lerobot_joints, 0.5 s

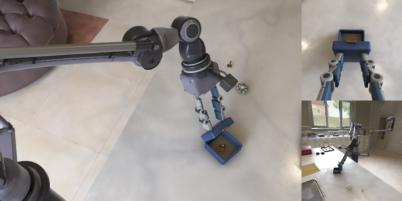R joints -5 26 112 -26 85 -100, 533 -59 998, 13 -43 -89, -96 -29 0, 31. Camera 309 -343 1567, 15 57 -81, 93 -36 -8
{"j1.pos": -5.0, "j2.pos": 26.4, "j3.pos": 112.5, "j4.pos": -26.4, "j5.pos": 84.8, "j6.pos": -100.4, "grip.pos": 30}

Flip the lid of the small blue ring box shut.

{"j1.pos": -1.0, "j2.pos": 29.7, "j3.pos": 116.1, "j4.pos": -26.1, "j5.pos": 83.0, "j6.pos": -104.0, "grip.pos": 30}
